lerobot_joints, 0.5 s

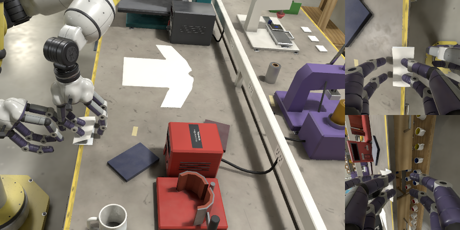R joints 87 16 -103 141 -157 85 94, 492 103 882, 64 49 -59, -46 -36 -81, 46, tips 30 -36 234, 29 35 235, -29 35 235, -29 -36 235. L joints 122 32 -117 124 -80 74 -58, 552 201 907, 13 10 -99, -78 -60 -16, 46, tips 29 6 232, 29 -66 236, -29 -64 236, -29 10 233. Torso joints 556. Camera 1296 -501 1842, -35 68 -64, 83 54 12
{"right_j1.pos": 87.1, "right_j2.pos": 16.3, "right_j3.pos": -102.8, "right_j4.pos": 140.9, "right_j5.pos": -156.9, "right_j6.pos": 84.9, "right_j7.pos": 93.5, "right_grip.pos": 23, "right_thumb_x.pos": 29.5, "right_thumb_y.pos": -35.9, "right_thumb_z.pos": 234.3, "right_index_x.pos": 29.5, "right_index_y.pos": 35.3, "right_index_z.pos": 234.7, "right_middle_x.pos": -29.5, "right_middle_y.pos": 35.3, "right_middle_z.pos": 234.8, "right_ring_x.pos": -29.5, "right_ring_y.pos": -35.6, "right_ring_z.pos": 234.7, "left_j1.pos": 122.1, "left_j2.pos": 32.5, "left_j3.pos": -116.9, "left_j4.pos": 123.9, "left_j5.pos": -79.9, "left_j6.pos": 73.9, "left_j7.pos": -58.0, "left_grip.pos": 23, "left_thumb_x.pos": 29.3, "left_thumb_y.pos": 6.3, "left_thumb_z.pos": 231.7, "left_index_x.pos": 29.5, "left_index_y.pos": -65.6, "left_index_z.pos": 235.5, "left_middle_x.pos": -29.5, "left_middle_y.pos": -64.5, "left_middle_z.pos": 235.6, "left_ring_x.pos": -29.5, "left_ring_y.pos": 9.8, "left_ring_z.pos": 232.6, "t1.pos": 555.7}

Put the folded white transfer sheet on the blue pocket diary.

{"right_j1.pos": 87.0, "right_j2.pos": 16.4, "right_j3.pos": -102.6, "right_j4.pos": 140.9, "right_j5.pos": -156.6, "right_j6.pos": 84.8, "right_j7.pos": 93.6, "right_grip.pos": 23, "right_thumb_x.pos": 29.5, "right_thumb_y.pos": -36.0, "right_thumb_z.pos": 234.2, "right_index_x.pos": 29.5, "right_index_y.pos": 35.8, "right_index_z.pos": 234.9, "right_middle_x.pos": -29.5, "right_middle_y.pos": 35.7, "right_middle_z.pos": 234.9, "right_ring_x.pos": -29.5, "right_ring_y.pos": -39.9, "right_ring_z.pos": 235.2, "left_j1.pos": 122.6, "left_j2.pos": 32.5, "left_j3.pos": -116.5, "left_j4.pos": 124.1, "left_j5.pos": -79.7, "left_j6.pos": 74.5, "left_j7.pos": -58.2, "left_grip.pos": 26, "left_thumb_x.pos": 29.4, "left_thumb_y.pos": 6.8, "left_thumb_z.pos": 231.8, "left_index_x.pos": 29.5, "left_index_y.pos": -72.4, "left_index_z.pos": 234.8, "left_middle_x.pos": -29.5, "left_middle_y.pos": -73.0, "left_middle_z.pos": 234.8, "left_ring_x.pos": -29.5, "left_ring_y.pos": 9.3, "left_ring_z.pos": 232.6, "t1.pos": 555.7}
